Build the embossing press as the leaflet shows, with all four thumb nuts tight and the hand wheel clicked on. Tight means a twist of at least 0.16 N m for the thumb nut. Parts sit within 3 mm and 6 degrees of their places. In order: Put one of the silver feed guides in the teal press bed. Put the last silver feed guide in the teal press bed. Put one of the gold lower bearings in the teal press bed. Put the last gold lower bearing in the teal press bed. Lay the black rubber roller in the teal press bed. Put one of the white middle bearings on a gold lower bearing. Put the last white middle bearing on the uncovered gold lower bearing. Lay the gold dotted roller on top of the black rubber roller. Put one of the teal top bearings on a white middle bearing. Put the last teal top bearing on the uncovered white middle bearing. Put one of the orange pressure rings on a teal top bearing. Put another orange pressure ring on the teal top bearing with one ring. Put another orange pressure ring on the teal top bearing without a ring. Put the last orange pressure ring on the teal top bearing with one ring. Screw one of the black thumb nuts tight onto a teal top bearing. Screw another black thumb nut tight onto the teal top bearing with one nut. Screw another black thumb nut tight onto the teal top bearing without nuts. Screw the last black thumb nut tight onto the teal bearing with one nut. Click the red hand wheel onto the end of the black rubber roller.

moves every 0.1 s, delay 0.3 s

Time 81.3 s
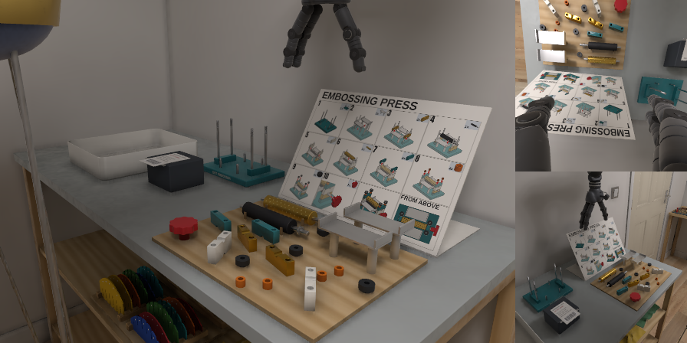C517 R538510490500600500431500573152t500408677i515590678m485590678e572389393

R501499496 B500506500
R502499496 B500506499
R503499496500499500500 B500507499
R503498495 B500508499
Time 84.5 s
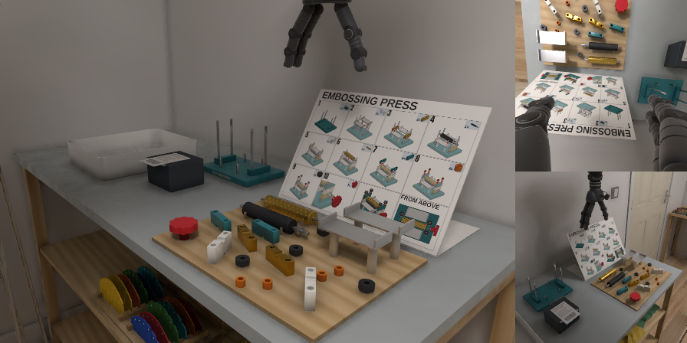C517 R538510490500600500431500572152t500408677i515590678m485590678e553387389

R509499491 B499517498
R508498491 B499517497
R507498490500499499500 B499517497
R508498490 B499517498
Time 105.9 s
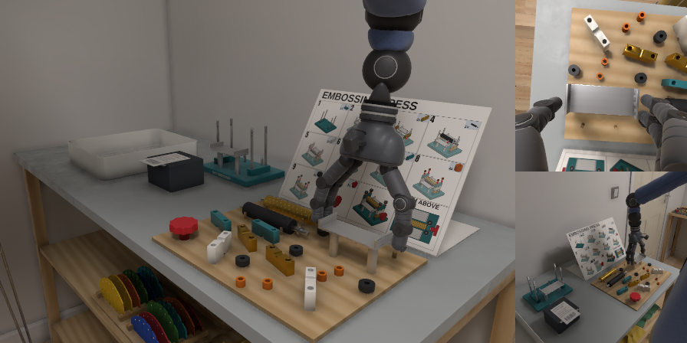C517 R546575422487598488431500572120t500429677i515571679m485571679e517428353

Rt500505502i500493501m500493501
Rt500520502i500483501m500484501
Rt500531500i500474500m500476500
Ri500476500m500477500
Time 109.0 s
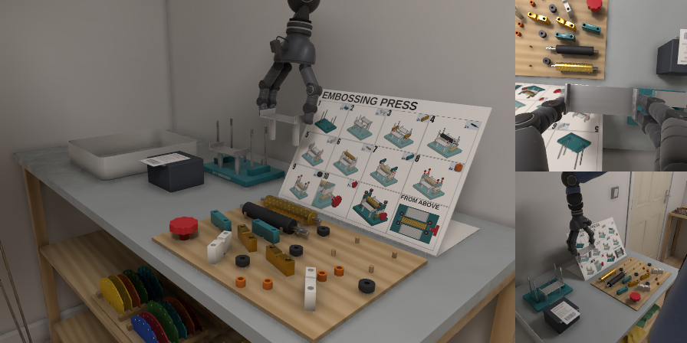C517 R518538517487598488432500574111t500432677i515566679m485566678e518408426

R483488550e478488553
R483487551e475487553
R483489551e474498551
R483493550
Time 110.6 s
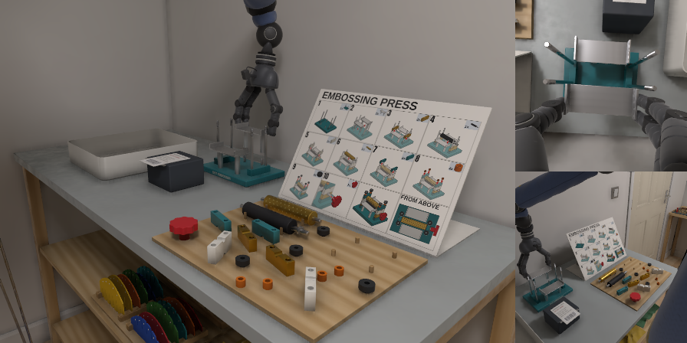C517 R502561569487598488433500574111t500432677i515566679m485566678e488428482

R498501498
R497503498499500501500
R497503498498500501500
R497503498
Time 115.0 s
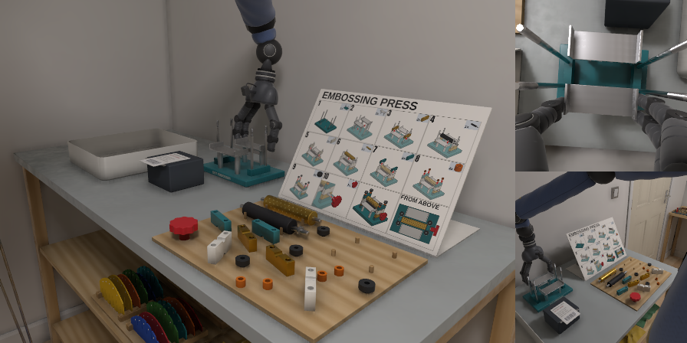C517 R501572568486598485432501574111t500432677i515566678m485566678e483437486

hold
R498501499
R498503499
hold
R498498499
hold
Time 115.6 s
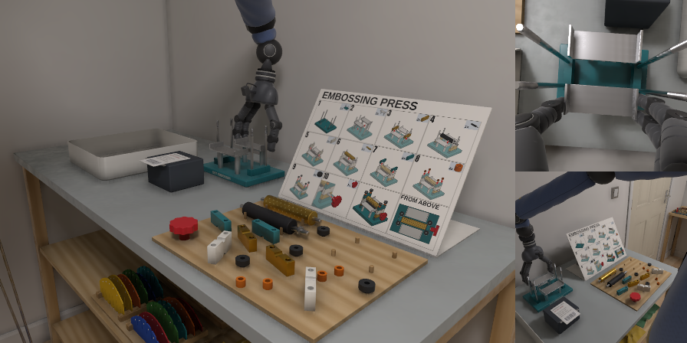C517 R501572568486598485432501574111t500432677i515566678m485565678e483437486

hold
hold
hold
hold
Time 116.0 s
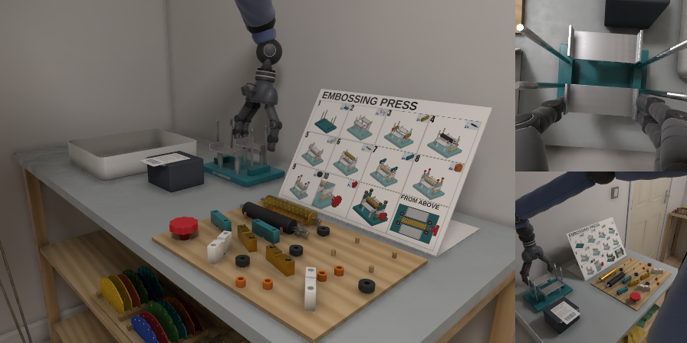C517 R501572568486598485432501574111t500432677i515566678m485565678e483437486

hold
R497499499
hold
R497500499
R498500498
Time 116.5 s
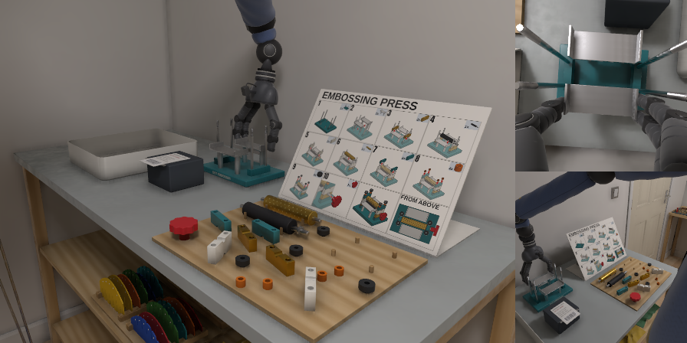C517 R501572568486598485432501574111t500432677i515566678m485565678e484437486

hold
R499499498
R500499498
R500500499
R500500500
R499500500
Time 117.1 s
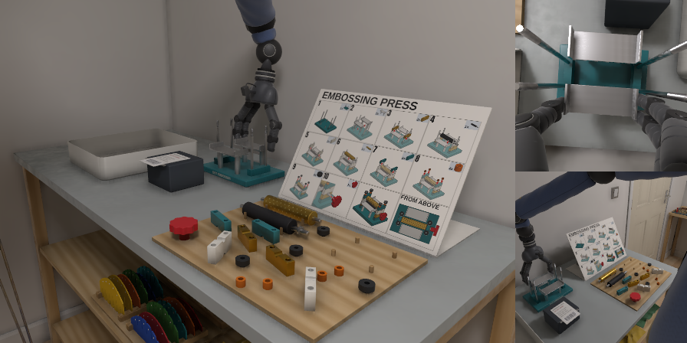C517 R501572568486598486432501574111t500432677i515566678m485566678e484437486

R498500500
R497500500
R497500499
R498499498
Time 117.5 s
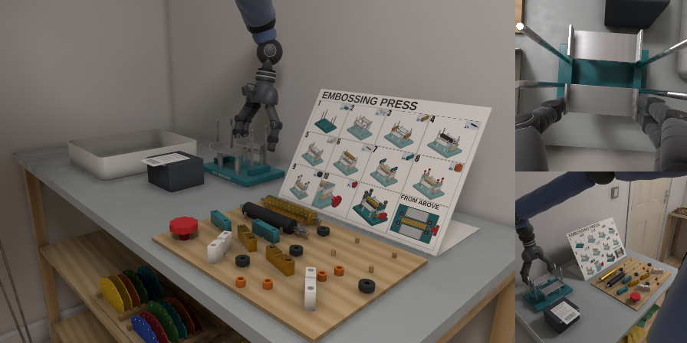C517 R501572568486598485432501574111t500432677i515566678m485565678e483438486

hold
hold
hold
R498501499
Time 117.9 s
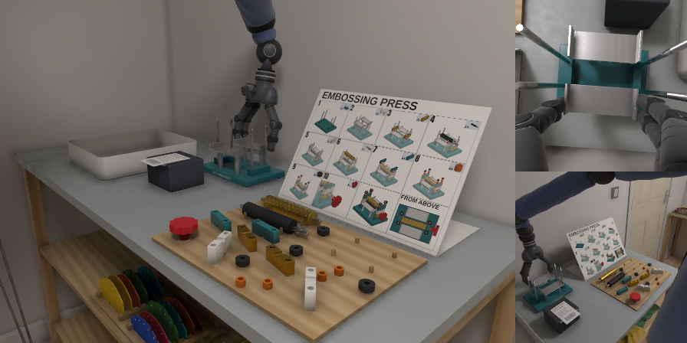C517 R501572568486598485432501574111t500432677i515566678m485565678e483437486

R498503499
R498498500
R498498499
hold
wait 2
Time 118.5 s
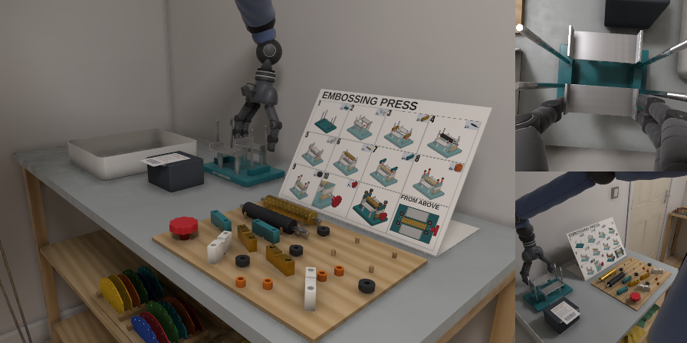C517 R501572568486598485432501574111t500432677i515566678m485565678e483438486

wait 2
R499499498
R499499497
hold
R500500498t500533498i500472499m500471500
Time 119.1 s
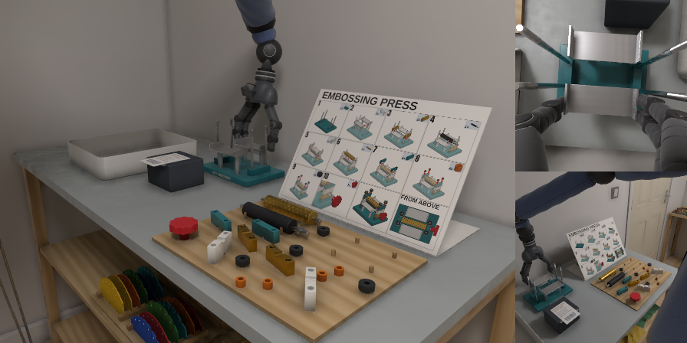C517 R501572568486598485432501574111t500432677i515566678m485565678e484437486

R500500499
R500500500
R499500501
R497500501
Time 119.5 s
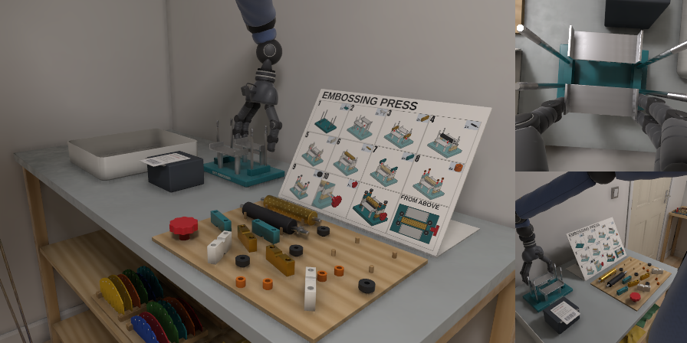C517 R501572568486598486432501574111t500432677i515566678m485566678e484437486

R496500500
R496499498
hold
R497500497
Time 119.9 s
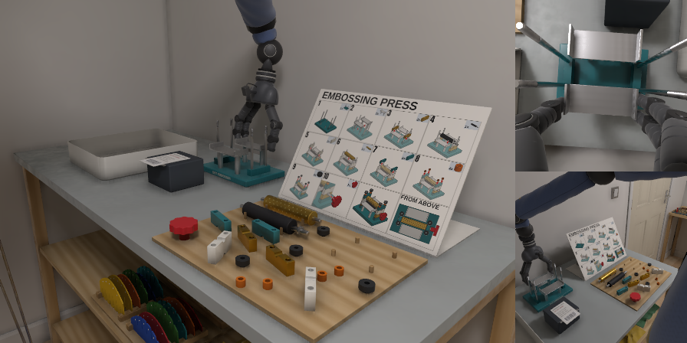C517 R501572568485598485432501574111t500431677i515565678m485565678e483438486

R498499497
R499499498
R499499499
R499499499
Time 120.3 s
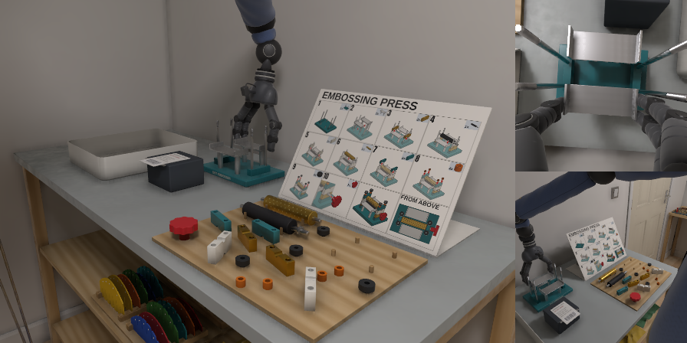C517 R500572568486598486432501574111t500431677i515565678m485565678e484437485

hold
hold
Rt500523500i500481500m500480500
Rt500507501i500494501m500494501
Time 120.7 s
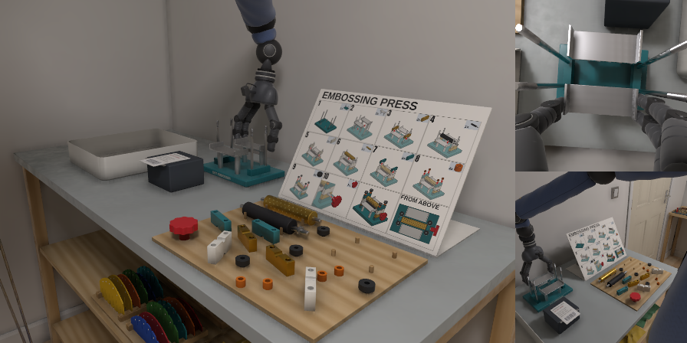C517 R501572568486598486432501574113t500431677i515566678m485566678e484438486

Rt500499500i500501500m500501500
Rt500498500i500502500m500502500
R498500499t500497500i500503500m500503500
Rt500495500i500503500m500503500
Rt500494500i500506500m500507500
Rt500497500m500505500
Ri500503500
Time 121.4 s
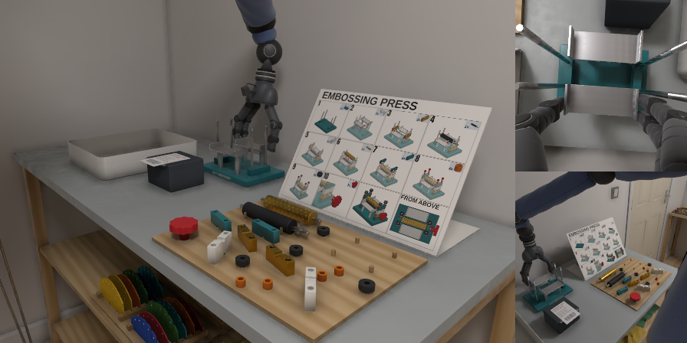C517 R501573567485598485432501574120t500427677i515570678m485569678e484438486

hold
R498495499
R498483499
R498470500
R498466500
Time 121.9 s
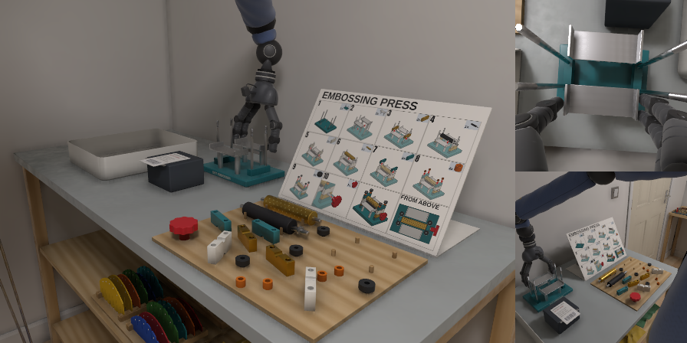C517 R501572567486598485432501574127t500424677i515573678m485574678e484437486

R499471499
R499484499
R498495500
hold
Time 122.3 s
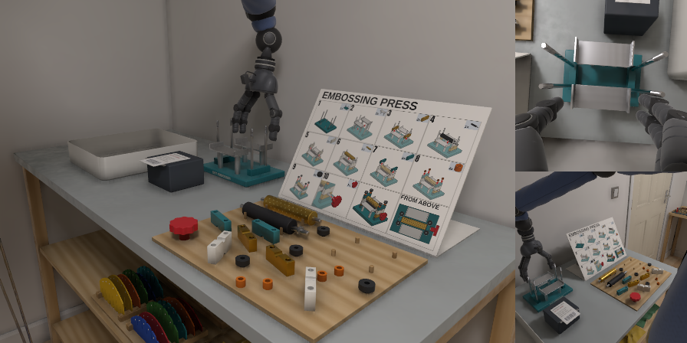C517 R501560568486598486432501574127t500424677i515574678m485574678e488428482

hold
R499480496500501500500t500507500i500496500m500496500
R499464489501503499500t500514500i500489500m500489500
R501464473502504498500i500489500m500489500e529474465
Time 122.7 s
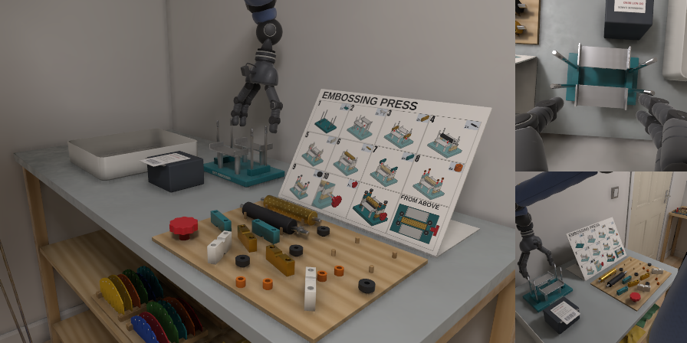C517 R501558568486598485432501574127t500424677i515574678m485574678e488428483

R502475458501504499500i500489500m500489500e532480456
R503487451501504500500t500503500i500489500m500489500e531490451
R503498449501504500500t500503500i500489500m500489500
R504502449500504499500t500506500i500490500m500489500
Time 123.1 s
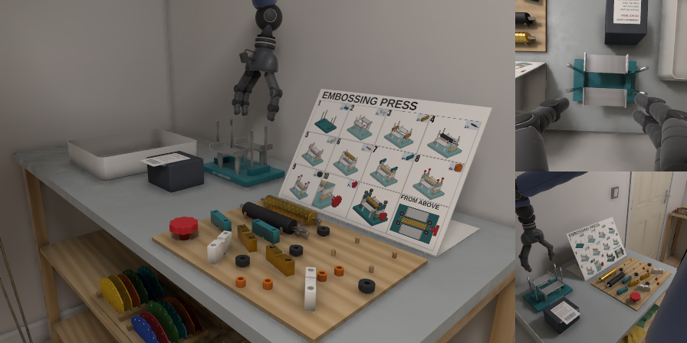C517 R501546559488598488436501577104t500437677i515563678m485564678e500416466

R502506449500503499500t500508500i500495500m500495500e521500454
R502505449501503500500t500509500i500496500m500496500e519500453
R503505448501503500500t500499500
R503506448500503499500t500510499i500489499m500488499
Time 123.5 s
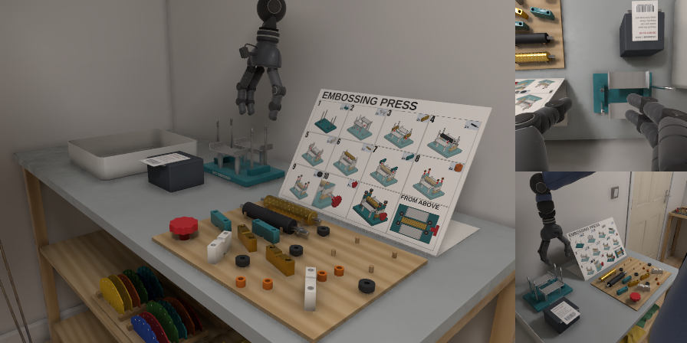C517 R503545537489599490440501580087t500442677i515551678m485551678e513415443

R502508448500503499500t500502500i500499500m500499500
R503505449501504499500t500513499i500493499m500493499
R503505449501504499500t500499500i500505500m500505500
R502506450500503499500e506499455
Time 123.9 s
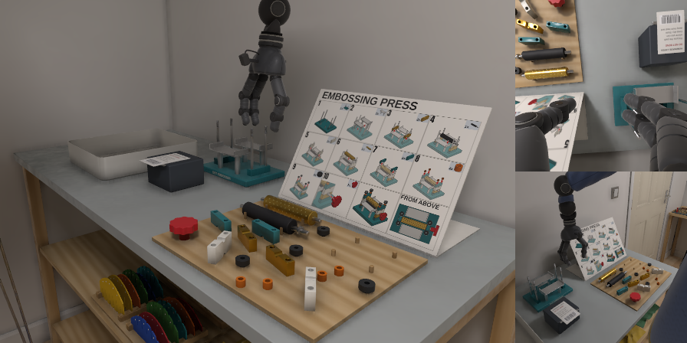C517 R506549511490599493445501583071t500451677i515544678m485544678e520415420

R502506449500503499500e504498454
R503505449500503499500e503502450
R504504450501503499500e500502449
R503506450500503499500
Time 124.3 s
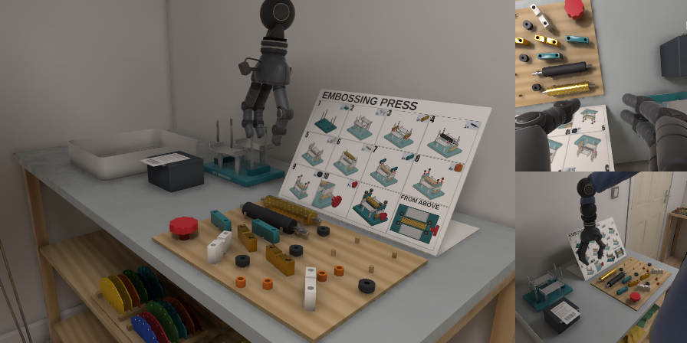C517 R508552488492600495450500586075t500451676i515548678m485548678e523416397

R503506449500504499500
R502506449500504498500
R502505449501503498500e493502448
R503505449501503499500e490501448
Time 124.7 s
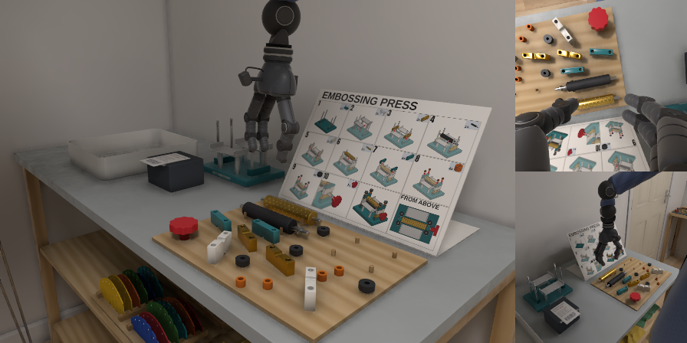C517 R510555468493600496453500588076t500450676i515548678m485548678e522417374

R503506449500503499500e488503451
R502508450500503498500e485507451
R503510451500503498500e484506453
R502516453500503499500e483509455
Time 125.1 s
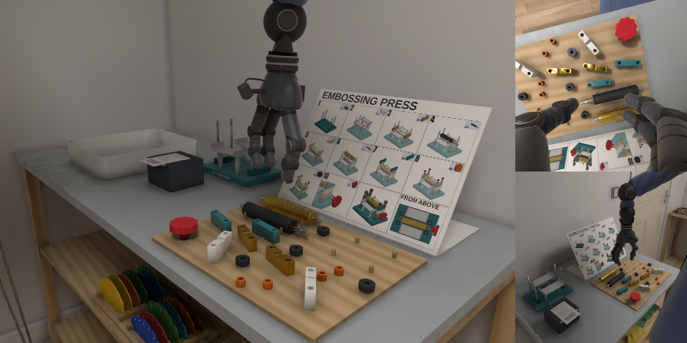C517 R512558445495600498458500591076t500450676i515548678m485548678e517417351

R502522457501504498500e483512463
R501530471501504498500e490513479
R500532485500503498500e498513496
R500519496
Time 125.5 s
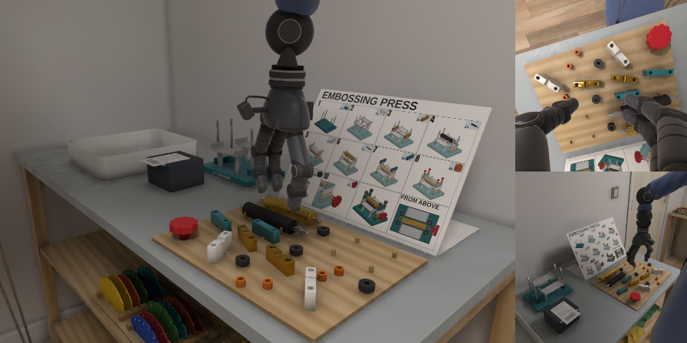C517 R514566421498600499463500593076t500450676i515548678m485548678e510421332

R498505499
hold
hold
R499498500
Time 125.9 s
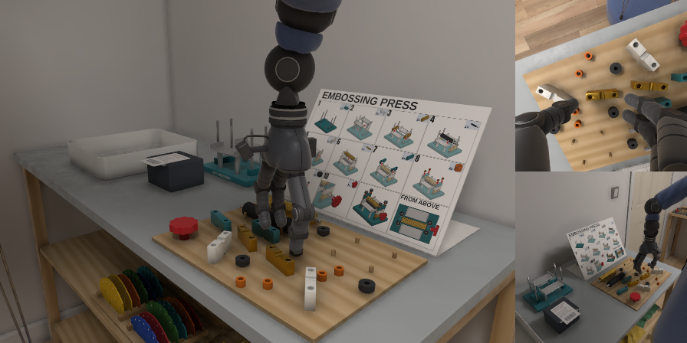C517 R514576418499600499466501594076t500450676i515548678m485548678e510424332

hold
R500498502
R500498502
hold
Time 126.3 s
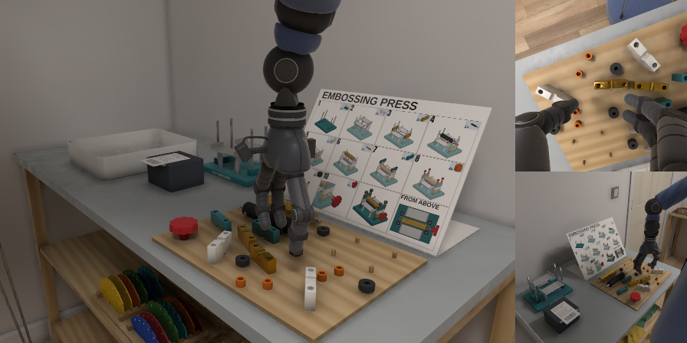C517 R514575417500600499466501594076t500450676i515548678m485548678e510424331

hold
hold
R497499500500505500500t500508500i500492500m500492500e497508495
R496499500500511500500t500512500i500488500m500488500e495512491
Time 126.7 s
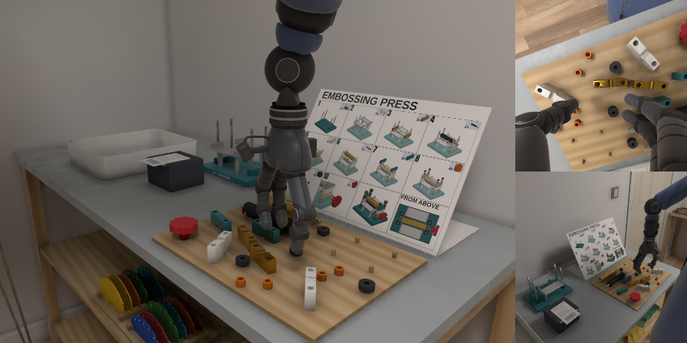C517 R514575418500600499466501594076t500450676i515548678m485548678e510424332

R496499499500515500500t500512500i500488500m500488500e496509493
R496498500500517500500t500512500i500488500m500488500
R495498501500518500500t500512500i500488500m500488500
R494498501500518500500t500512500i500488500m500488500
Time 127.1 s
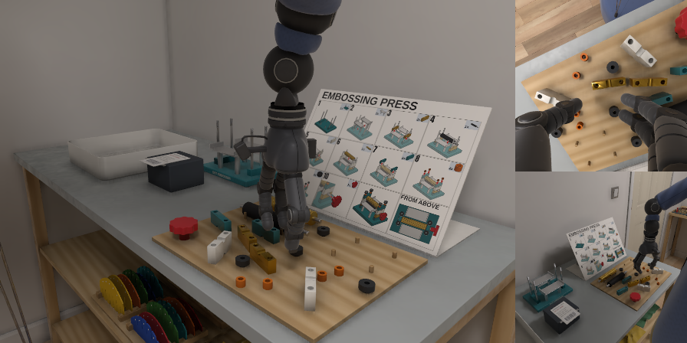C517 R514575417499600499483500599053t500462677i515537678m485537678e509427329

R495499500500518500500t500504500i500497500m500497500
R496499500500518499500t500508498i500494499m500494499
R495498500500518499500t500503500i500497500m500497500
R495498500500517500500t500504500i500496500m500496500e499501498
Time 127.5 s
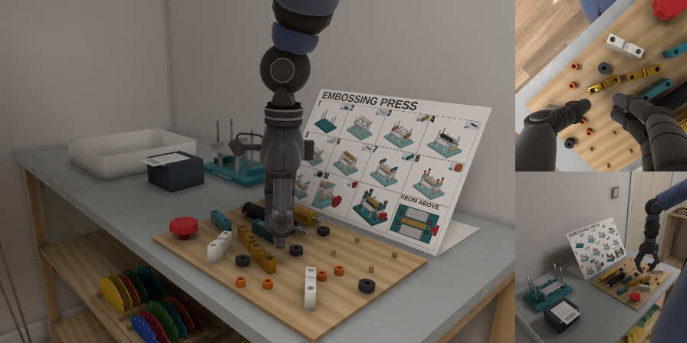C517 R512575418499600500508500600030t500473677i515526678m485526678e508429328

R495499499500518500500t500502500i500498500m500498500e499501499
R495499500500518500500t500514495i500489497m500489497e499501498
R495498500500518500500t500502500i500498500m500498500
R495498500500518500500t500508498i500494498m500493498
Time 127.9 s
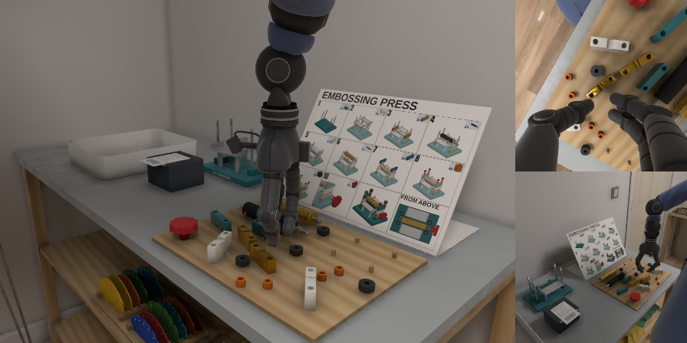C517 R510575417500600500539500592021t500478676i515522678m485522678e507430327

R495499499500517500500t500493503i500504502m500504502
R495498500500518500500
R495498500500518500500t500493502
R495499500500518500500
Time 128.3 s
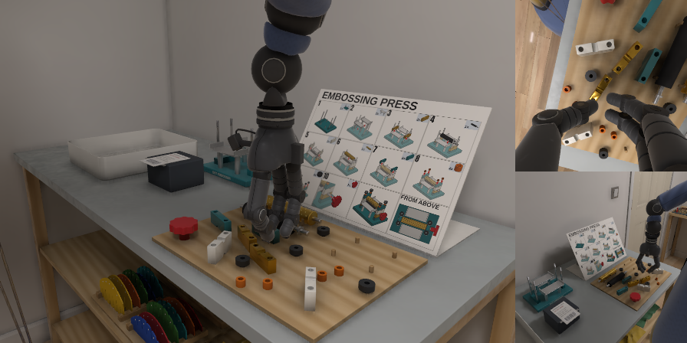C517 R509575417500600500560500580010t500485675i515517676m485517677e507430326

R495499501500518500500m500501500e500500501
R496498501500517500500
R496498500500513500500
R496499499500510500500
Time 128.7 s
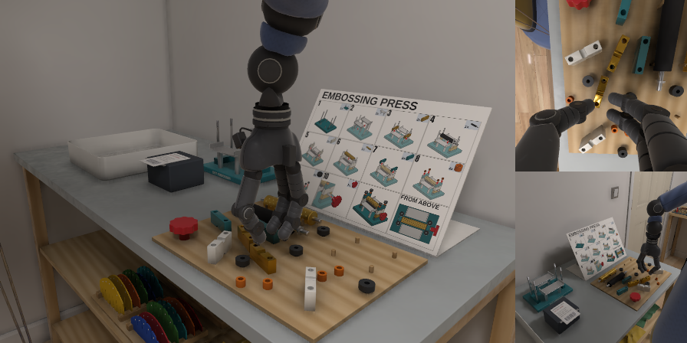C517 R507575417499600500582500557021t500478677i515521678m485521678e506431326

R498498500500506500500
hold
hold
R498507502499500499500
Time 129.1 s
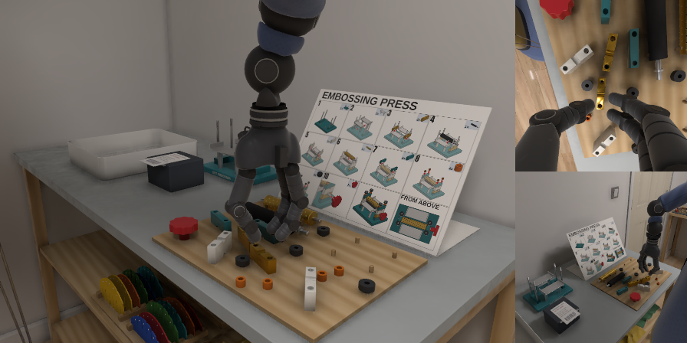C517 R506575417499600500589501547021t500478677i515521678m485521678e506431325

R498515502
R498518501500500499500
R498517499
R499513500
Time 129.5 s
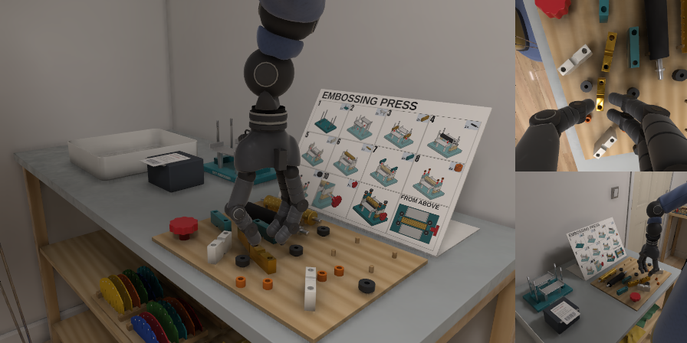C517 R506579418500600500589500546021t500478677i515521678m485521678e507433328

R498509500
R498504500
R499500500
hold
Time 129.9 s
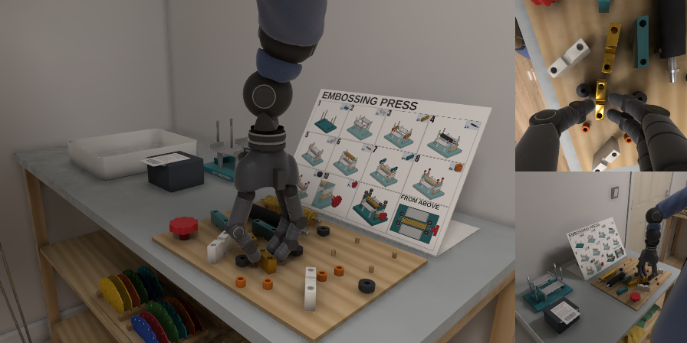C517 R506586417500600500589500546021t500478677i515521678m485521678e507437329

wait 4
R498498500
hold
hold
hold
Rt500505500i500495500m500495500
hold
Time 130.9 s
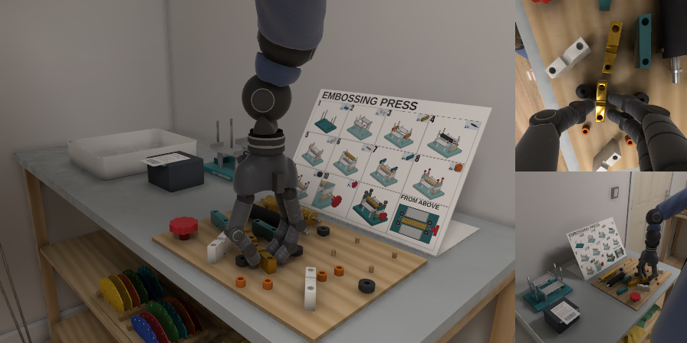C517 R506586417500600500589500546021t500478677i515521678m485521678e507437329

Rt500505500i500494500m500495500
Rt500499500i500494500m500494500
Rt500506498i500495498m500495498
Rt500518492i500487494m500487494
Rt500529486i500481491m500481491
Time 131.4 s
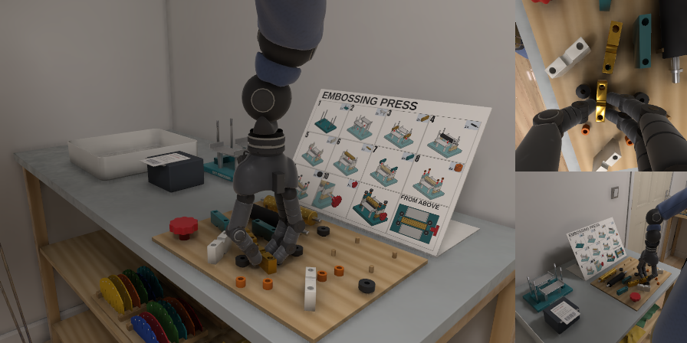C517 R506586417500600500589500546013t500481677i515516679m485517679e507437329

Rt500530484i500478490m500479490
Rm500478490
Rt500529485
Ri500477489
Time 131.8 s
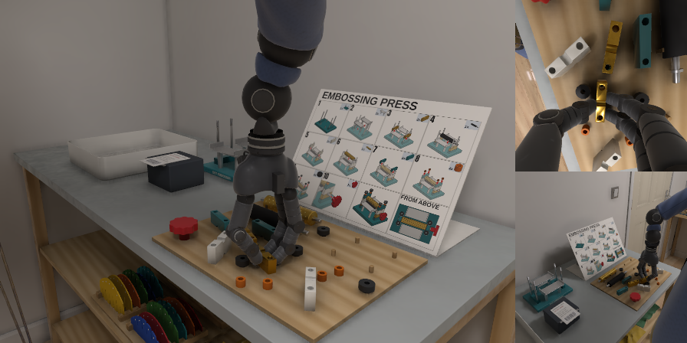C517 R506586417500600500589500546010t500483676i515515678m485515678e507437329

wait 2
R499486500e500491497
R499474501500499500500
R498470505500494500500
R497471510500488500500
